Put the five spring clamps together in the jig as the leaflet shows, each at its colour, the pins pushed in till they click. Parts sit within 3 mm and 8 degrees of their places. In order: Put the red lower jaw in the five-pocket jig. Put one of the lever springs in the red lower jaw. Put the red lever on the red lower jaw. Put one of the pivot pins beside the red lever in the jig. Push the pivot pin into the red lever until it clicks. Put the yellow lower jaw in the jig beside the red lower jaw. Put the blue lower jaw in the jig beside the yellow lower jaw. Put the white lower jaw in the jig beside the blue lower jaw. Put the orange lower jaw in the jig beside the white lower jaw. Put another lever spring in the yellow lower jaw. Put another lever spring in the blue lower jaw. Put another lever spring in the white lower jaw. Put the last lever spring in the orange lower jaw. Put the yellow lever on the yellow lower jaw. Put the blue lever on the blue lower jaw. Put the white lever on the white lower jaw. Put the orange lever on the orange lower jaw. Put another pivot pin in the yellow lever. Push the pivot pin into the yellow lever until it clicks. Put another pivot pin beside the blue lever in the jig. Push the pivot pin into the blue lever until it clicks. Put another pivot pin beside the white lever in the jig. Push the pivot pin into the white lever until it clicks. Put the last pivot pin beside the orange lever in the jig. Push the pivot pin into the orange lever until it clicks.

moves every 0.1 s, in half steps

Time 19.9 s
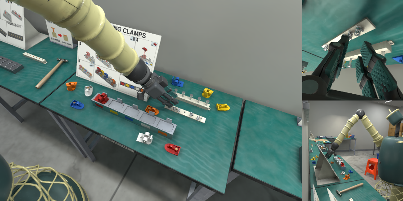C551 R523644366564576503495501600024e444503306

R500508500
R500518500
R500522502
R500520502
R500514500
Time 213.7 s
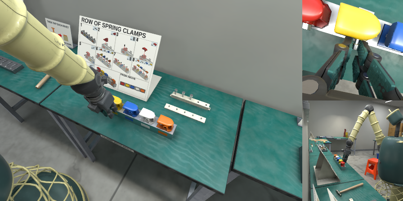C551 R459644351512597523590500456012e432485278

hold
hold
hold
R500500498
hold
hold
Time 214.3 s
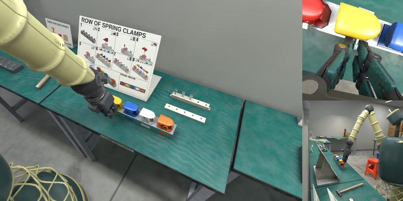C551 R459644351511597523590500456012e432485278

R500500498500500500514
R500500498500500500509
hold
hold
hold
hold
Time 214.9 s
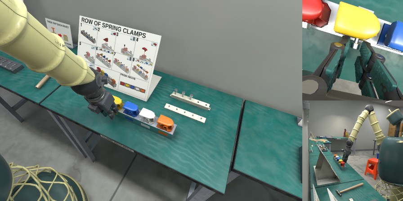C551 R459644351511597523590500456022e433485278

R498486498
R495468491498502500511e496490459
R493452483498510500500e482480447
R490438476498522502521e460474443
R488420474495540505500
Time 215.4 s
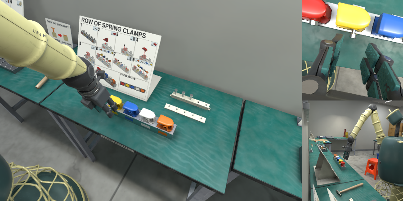C551 R458632347513597520583500445043e428481267

R486410472493556507512e444474431
R491424478491562507500e497494427
R500446490493562509512e540512437
R510466502495562509500e528510476
R509476507494566511512e495498519
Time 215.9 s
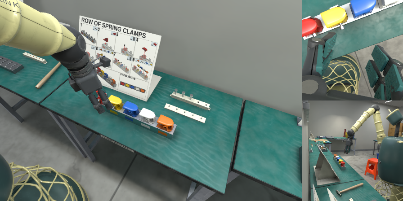C551 R457615343513599506539501408068e425479252

R507492517494568511500e482496552
R516510527496568512500e487500571
R529536535498566512500e502510587
R531554545500566510500e517520598
R529568549503560509500
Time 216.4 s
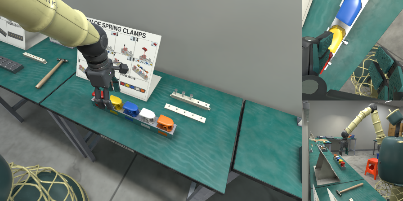C551 R463623352503600499475499403076e424481272

R525576546503548507500
R519566533503532505500
R513546520502518502500
R505526509
R501512504
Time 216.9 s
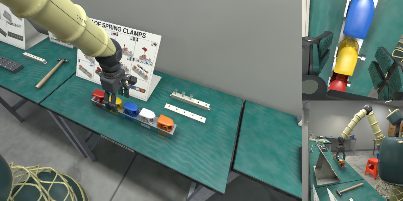C551 R467637359500600499455499411076e430488290

R500504502502500500500
hold
hold
R498510498500500498500
R499520496500498498494
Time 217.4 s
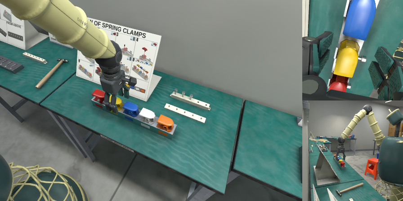C551 R467639359500600500455500411076e431488291

R500524498
R502522500
R500512500
R500502502500500500474
R501500504
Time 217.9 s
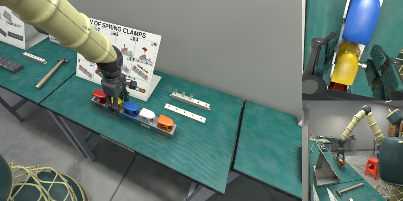C551 R468642360500600500455501411055e432490293

R503502505
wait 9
R500500500500500500500
hold
hold
hold
R500500500500500500514
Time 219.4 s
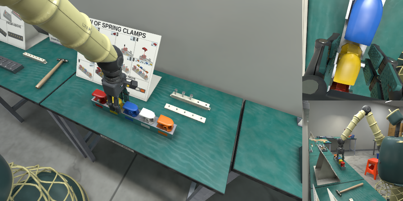C551 R468642360500600501455501411052e433490293

R500500500500500500510
R498500498
R498500498498500500500
hold
hold
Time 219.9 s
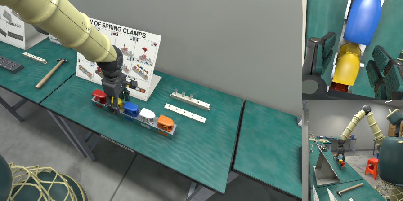C551 R468642360500600500455500411066e432490294

hold
R498500500500500500507
hold
hold
hold
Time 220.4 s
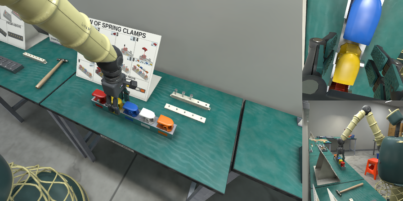C551 R468642360500600500455500411063e432490294

R500488500
R500474500
R498464502
R500460502500500500493
R508450503501500504500
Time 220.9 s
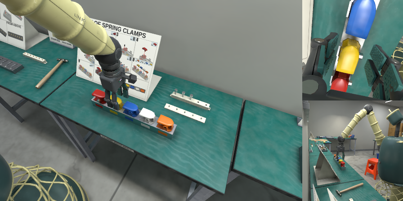C551 R468634360500600500455500411056e429487290

R520436503505502509489
R545426507509508518500e560504416
R573422513516514529493e595522408
R595436515521516536500e611540414
R603454516524518538493
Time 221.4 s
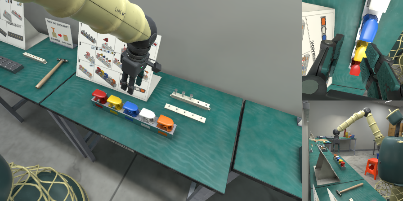C551 R485615363478596515446500416038e446490269

R607470517528520541500
R615482516532520541493
R619494519536522542500
R616502522538522542500
R614512524540522541500
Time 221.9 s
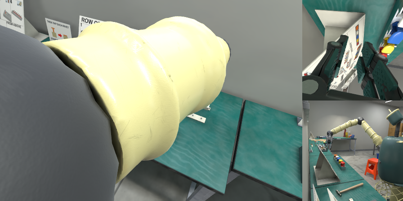C551 R516611368450571549430500428028e480517251

R614524524540522539500e602642455
R612540522541522535500e588642469
R606554519541522533500e567620500
R589570516536520526500e552608514
R571582513529518519500e547608511
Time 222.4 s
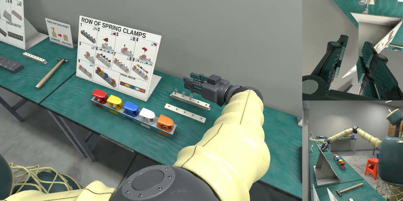C551 R544625373445534577419501442028e501550248

R545576509520512513500
R521558505511506506500
R503536507
R495516505
R496508501500502500500
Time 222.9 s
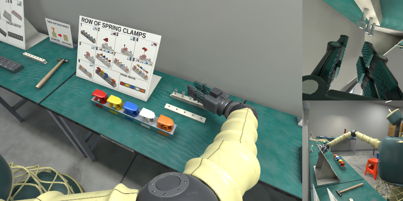C551 R549636374447526581416501445028e507564250

hold
R500502500
hold
hold
hold
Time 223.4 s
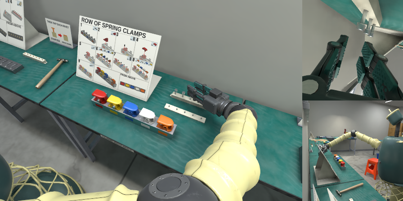C551 R549637374448525581416501446028e507565250

R498508500
R498516502
R497520504
R499518504
R500514502
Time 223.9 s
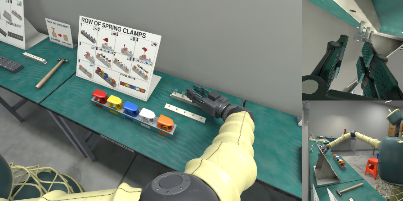C551 R549641375447525581416501445028e507567251

R500508500
R500504500
hold
hold
R498498502500500500479
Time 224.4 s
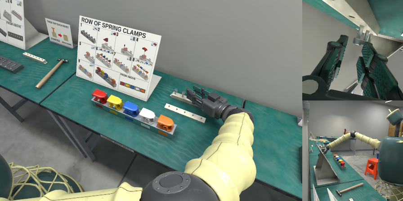C551 R549642375448525581416501446027e508568252

hold
hold
R500498500
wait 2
R500488500
R500476500
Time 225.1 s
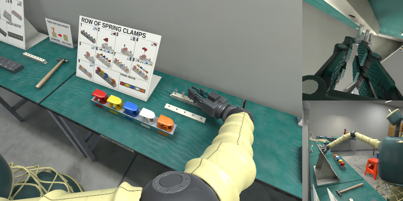C551 R549642375447525581416501445012e507567252

R498468500
R496462499
R489452494495490495500
R474444486487478490500
R451442476478462482500
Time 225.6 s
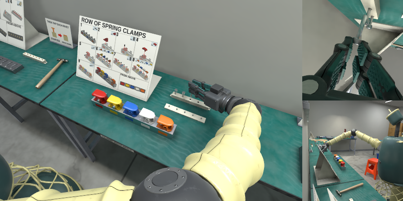C551 R546630373443531576420501440012e505559251

R433446465472448473500
R427456460471442467500
R424466458473442465500
R424478458476442462500
R424486456480440460500
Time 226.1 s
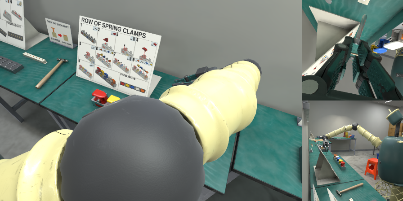C551 R527620362430564532460502409012e493536261

R422492455484440459500
R420496457491440456500e439418505
R420502455495442455500e437420490
R420508455499442455500
R420514455505442458500
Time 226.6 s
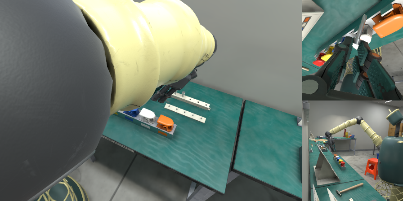C551 R506620350456590495514501401012e477514260

R418520455510442459500
R420524455514442460500e437438452
R424526458518444460500e442448444
R426534458524444463500
R426542458527444468500
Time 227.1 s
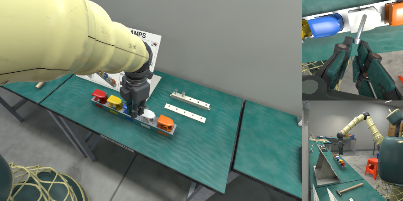C551 R485628338497600497564500423012e460498247

R429552463531446472500
R438558470530450476500e467478479
R457550487523464485500e481486505
R482538501513480494500e490494527
R497522506505492497500e498500524
